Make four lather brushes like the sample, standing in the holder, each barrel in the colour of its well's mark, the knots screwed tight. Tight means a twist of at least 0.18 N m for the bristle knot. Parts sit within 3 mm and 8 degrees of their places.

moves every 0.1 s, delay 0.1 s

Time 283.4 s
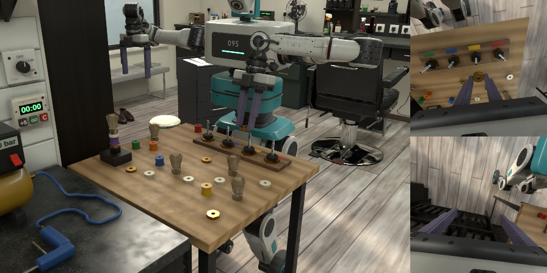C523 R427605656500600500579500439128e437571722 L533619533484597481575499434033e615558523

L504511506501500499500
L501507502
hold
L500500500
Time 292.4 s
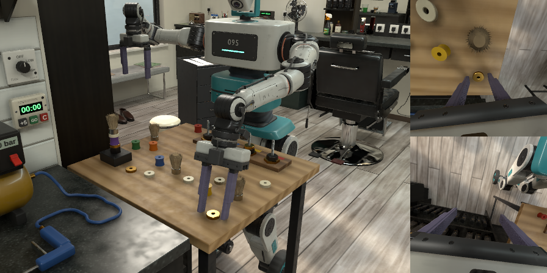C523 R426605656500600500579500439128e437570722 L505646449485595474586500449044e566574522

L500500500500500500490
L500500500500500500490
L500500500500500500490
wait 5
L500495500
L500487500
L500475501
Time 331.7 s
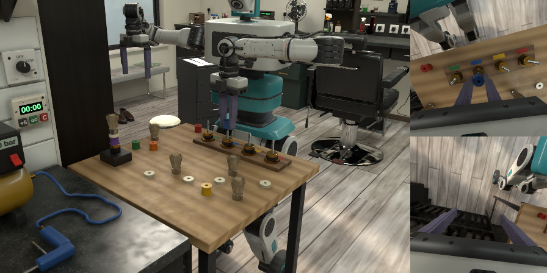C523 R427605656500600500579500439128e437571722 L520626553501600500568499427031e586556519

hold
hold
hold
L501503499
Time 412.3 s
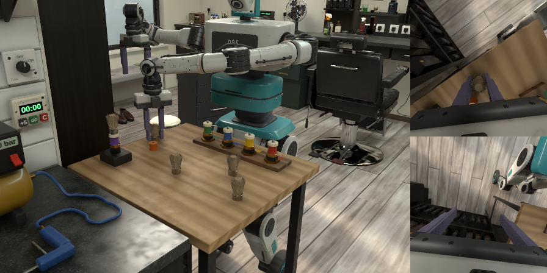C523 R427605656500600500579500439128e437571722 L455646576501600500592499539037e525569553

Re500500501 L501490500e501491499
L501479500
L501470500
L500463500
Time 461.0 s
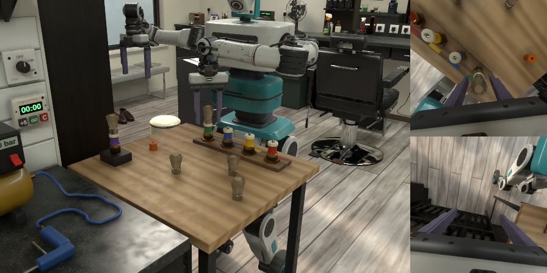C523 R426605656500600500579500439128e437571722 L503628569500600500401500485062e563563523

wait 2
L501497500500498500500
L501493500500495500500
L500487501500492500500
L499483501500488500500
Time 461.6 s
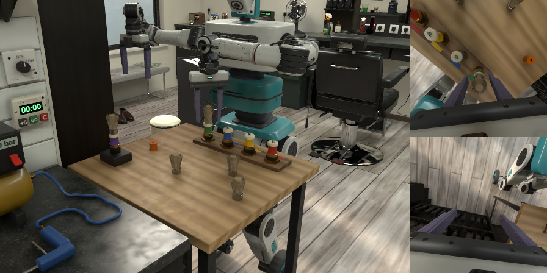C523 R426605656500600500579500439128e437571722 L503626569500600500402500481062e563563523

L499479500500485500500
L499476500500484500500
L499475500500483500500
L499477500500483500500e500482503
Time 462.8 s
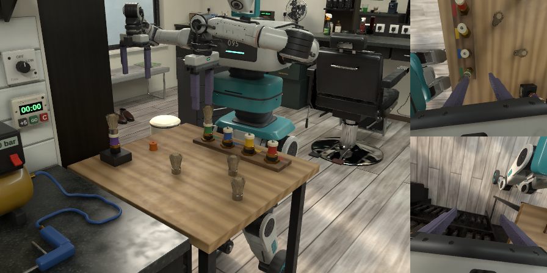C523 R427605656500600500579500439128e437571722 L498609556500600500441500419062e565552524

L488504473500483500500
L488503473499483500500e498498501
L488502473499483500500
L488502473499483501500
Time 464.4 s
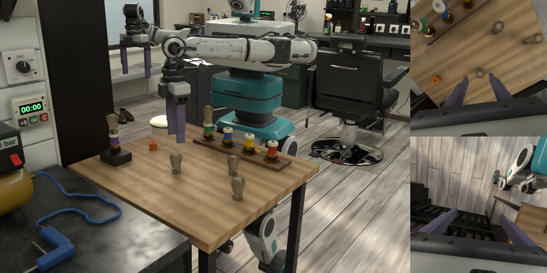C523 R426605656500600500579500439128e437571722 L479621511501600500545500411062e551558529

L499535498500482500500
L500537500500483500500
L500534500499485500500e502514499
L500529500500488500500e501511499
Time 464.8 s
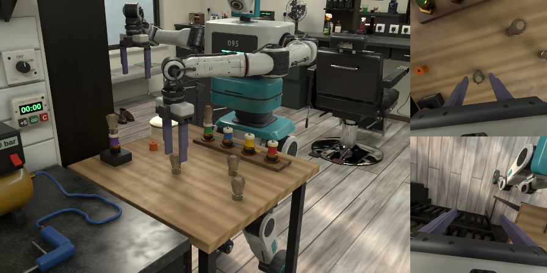C523 R426605656500600500579500439128e437571722 L479634510501600500565500424062e551565528

L500520500500492501500
L500512500500495500500
L500504500500497500500
hold
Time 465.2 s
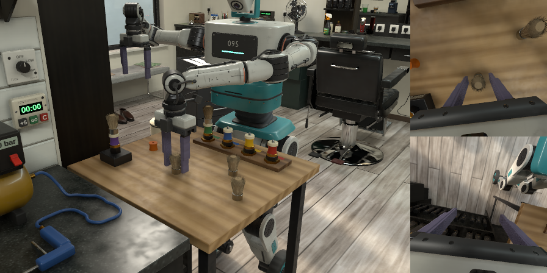C523 R426605656500600500579500439128e437571722 L479644510501600500575499434062e551569528

L500500500
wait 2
L500502500
L499504499
L499506499
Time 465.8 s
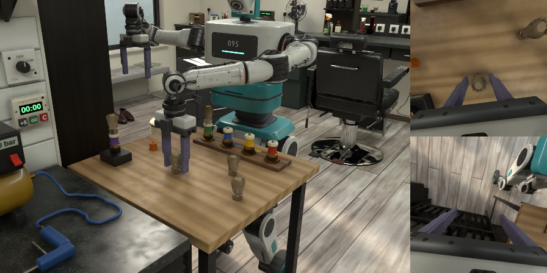C523 R426605656500600500579500439128e437571722 L479644510500600500575500434062e551570528

L499506501
hold
hold
L500500500500500500493
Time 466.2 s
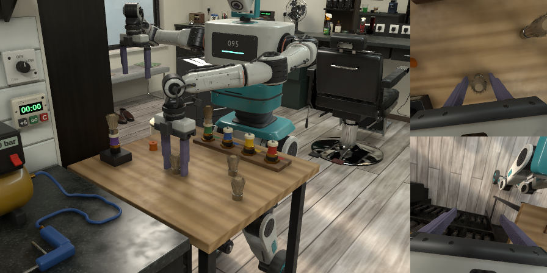C523 R426605656500600500579500439128e437571722 L478646510500600500575500434062e550571529

hold
hold
L500500500500500500504
L500500500500500500493
hold
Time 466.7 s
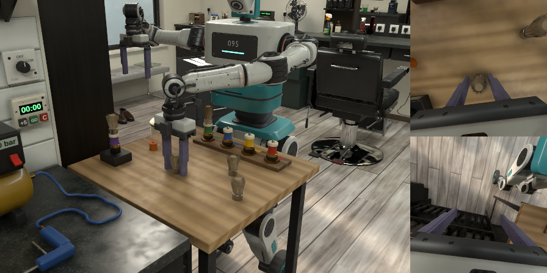C523 R427605656500600500579500439128e437571722 L478646510500600500575500434055e550571529

hold
L500500500500500500504
L500500500500500500493
hold
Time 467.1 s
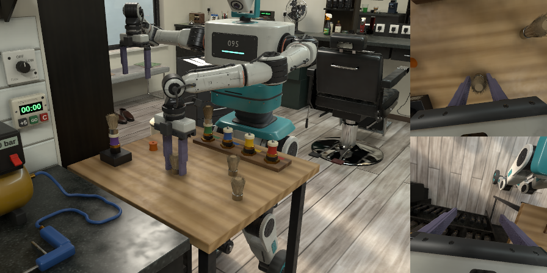C523 R426605656500600500579500439128e437571722 L478646510500600500575500434049e550571529

L500500500500500500493
hold
L500500500500500500493
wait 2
L500500500500500500504
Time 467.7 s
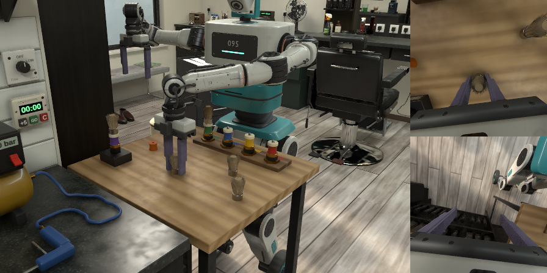C523 R426605656500600500579500439128e437571722 L478646510500600500575500434041e550571529

hold
L500500500500500500504
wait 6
L500495499
L500489499
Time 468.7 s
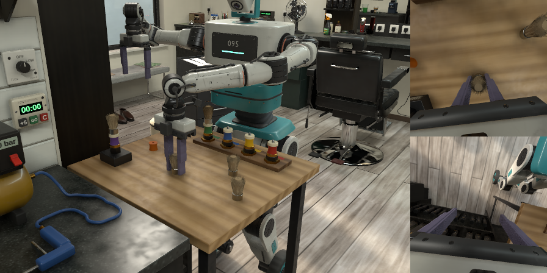C523 R426605656500600500579500439128e437571722 L478646510500600500575500434037e550571529

L500478500
L499469500
L500460500
L502457502500499500500e502476500
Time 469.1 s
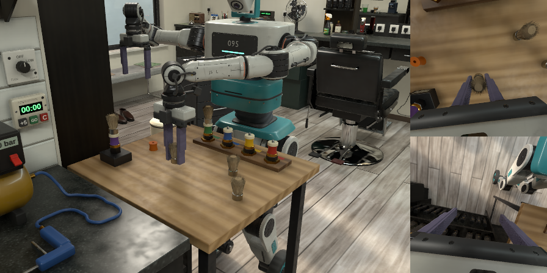C523 R427605656500600500579500439128e437571722 L478637509500600500575500434037e551567529

L506462506500495500500
L510472511500490500500
L514485514500486499500
L516495516501485499500
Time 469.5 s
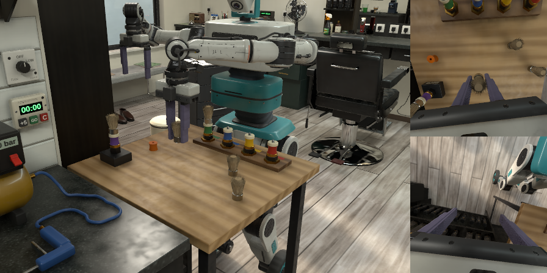C523 R426605656500600500579500439128e437571722 L481620513500600499582500443037e554558527

L517500517501485500500
L517500517501484500500
L517499517501484500500
L516500517501485500500e516495495
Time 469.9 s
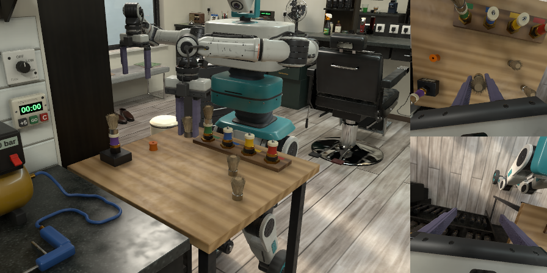C523 R427605656500600500579500439128e437571722 L489620520500600499593500464037e563557524

L515500517500485499500
L515499517500484499500
L516500518501484500500
L516500518501485500500
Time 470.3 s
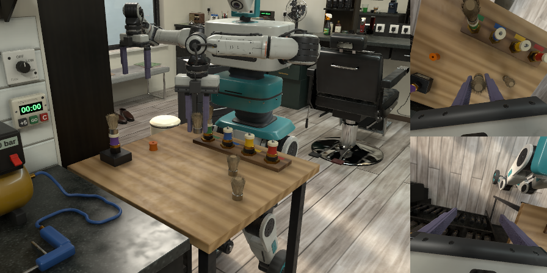C523 R426605656500600500579500439128e437571722 L496620528500600499599499487037e569555522

L516500518501485500500
L516499518500484500500
L516499518500484499500
L515499517501485499500
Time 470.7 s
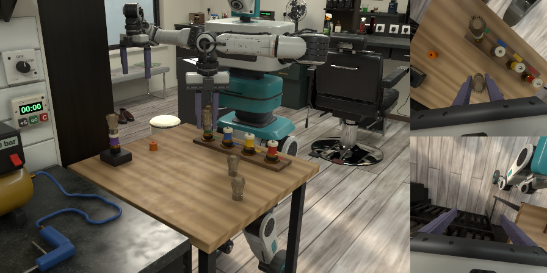C523 R426605656500600500579500439128e437571722 L503620536500600499599500511037e576555521

L515499517501485500500
L515500517500484500500e511494499
L516500517500484500500
L516501516501485500500
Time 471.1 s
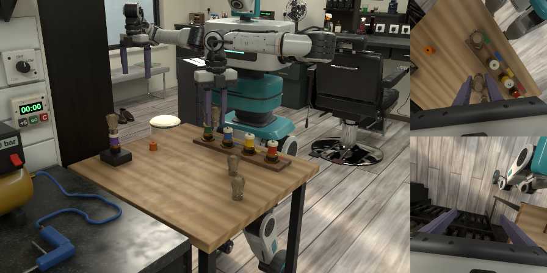C523 R427605656500600500579500439128e437571722 L510619544500600499594500535037e580553520

L516502516501485499500
L516501516501485499500
L515503515500486500500
L513505512500488500500
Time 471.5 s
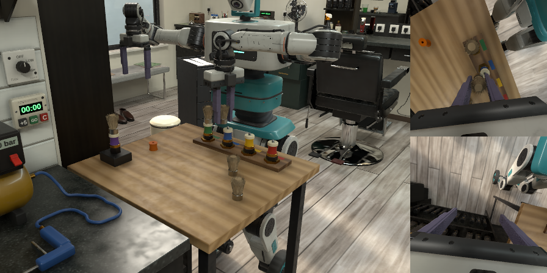C523 R426605656500600500579500439128e437570722 L516620550500600500585499553037e585552520

L508507507500493499500
L503509503
L500506501501500500500
hold
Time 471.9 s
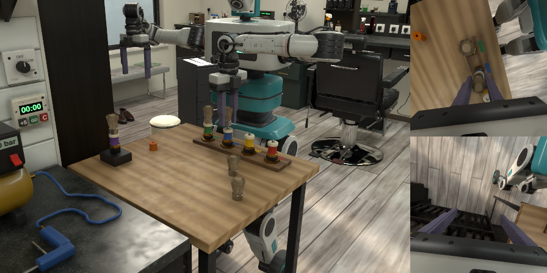C523 R426605656500600500579500439128e437570722 L520623554501600500578499562037e586553520

hold
L500500500
hold
L501501500
L502502499
hold
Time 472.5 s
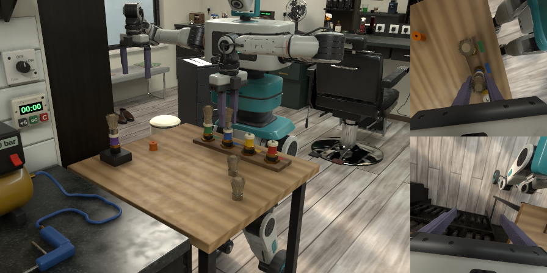C523 R426605656500600500579500439128e437570722 L520624554501600501578499562037e587554519

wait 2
L500501501
L501502501
L501503501
L500503500
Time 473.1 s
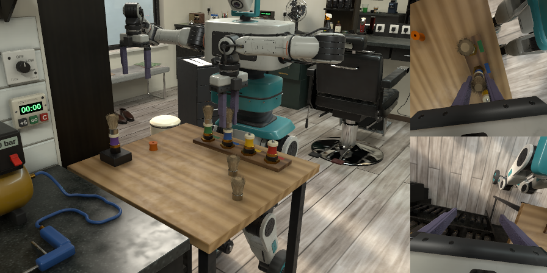C523 R426605656500600500579500439128e437570722 L520625554501600501578499562037e587554519

L500503500
hold
hold
L500502501500512500500
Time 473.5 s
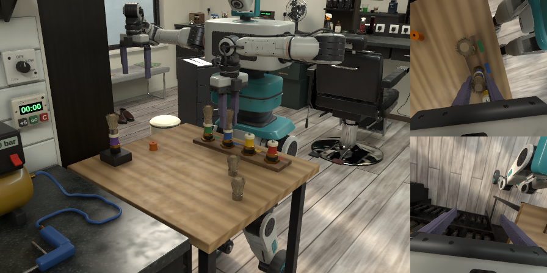C523 R427605656500600500579500439128e437570722 L521625554500600500578499562037e587554519

L500503501500525500500e499500500
L500503501500538500500e499501500
L500503500500548500500e499504500
L500502500500552500500e499506500
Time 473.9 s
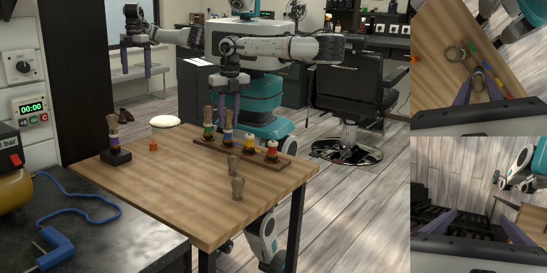C523 R427605656500600500579500439128e437570722 L520625554500600500597500523037e587554519

L501502500500553500500e499506500
L501502501500553500500e500505499
L500502501500553500500e498504500
L500502500500553499500e498505499
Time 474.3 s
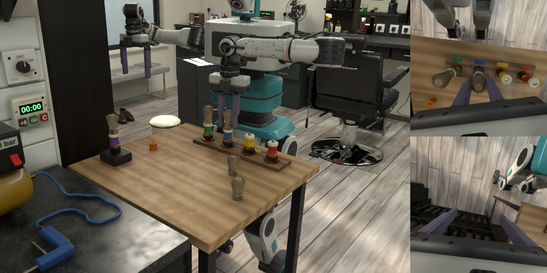C523 R426605656500600500579500439128e437571722 L520625554500600500585500447037e587556519

L500502500500553499500e498505499
L500502500500553500500e500504499
L501502500500553500500e500504500
L501502500500553500500
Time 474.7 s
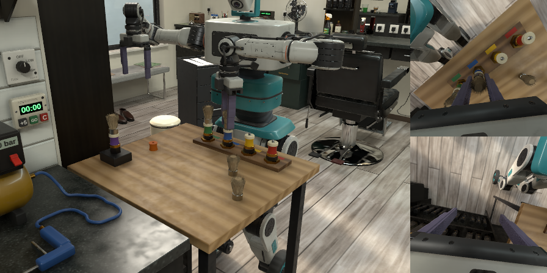C523 R427605656500600500579500439128e437570722 L520625553500600500521500402037e586558519

L501501500500552500500
L500501500500552500500
L500501500500553500500e499502500
L500501500500553500500e499501500
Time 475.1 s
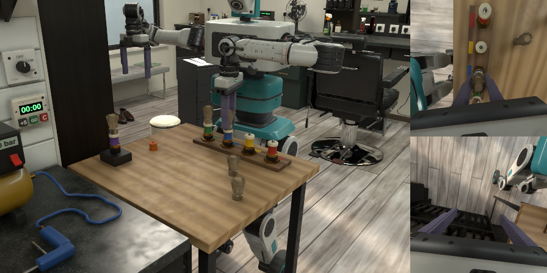C523 R427605656500600500579500439128e437571722 L520625554500600500444500417037e586560519

L500501500500552500500e500503499
L500501500500552501500e500504500
L500501500500552501500e501504500
L500501500500552500500e500503500
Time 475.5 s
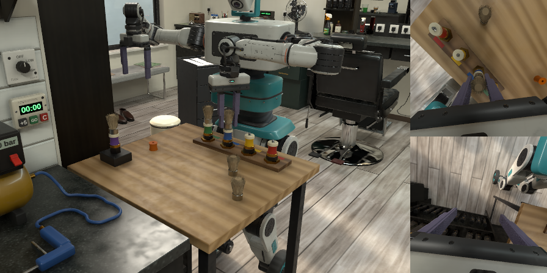C523 R427605656500600500579500439128e437570722 L520625554500600500402500482037e586561518

L500501499500552500500e500503500
L500501500500552500500e501504499
L500501500500552500500e501504499
L500501500500553500500e501503499
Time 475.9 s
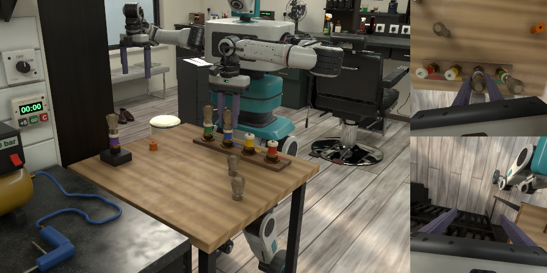C523 R426605656500600500579500439128e437571722 L520625554500600500413500549037e586563518

Re499501499 L500501500500553500500e501503499
L500501500501552500500e501503500
L500500500501550500500e501504500
L499500500500542500500e499502500
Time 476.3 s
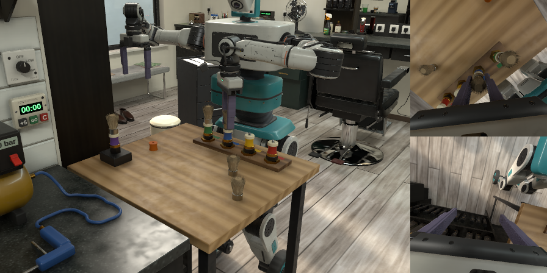C523 R427605656500600500579500439128e437571722 L520626554500600500484500599037e586564518

L499500501500531500500
L500500501500517500500
L500500501501506500500
hold
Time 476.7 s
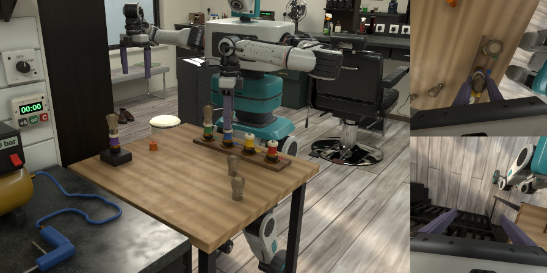C523 R426605656500600500579500439128e437571722 L520625554500600500523500597037e586565518

hold
L500500501501500500517
hold
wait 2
L500500500500500500500
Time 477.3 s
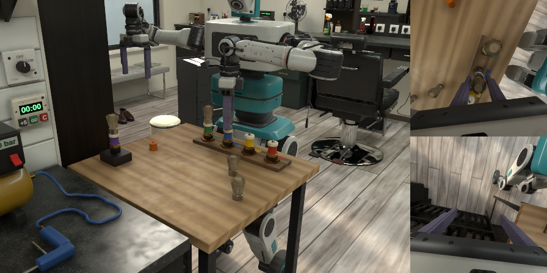C523 R427605656500600500579500439128e437571722 L520626554500600500523500597043e586565518

hold
L500500500500499500500
L500500500500492500500
L500499500500482500500
L500499499500467500500
